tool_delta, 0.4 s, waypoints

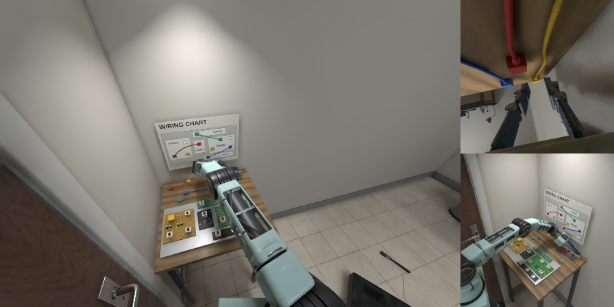R 43 687 737, 76 48 43, -49 0 87, 34. Base. Camera 718, 0 60 80, 100 0 0

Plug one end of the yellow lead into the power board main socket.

R506500508500501500500 B500500500
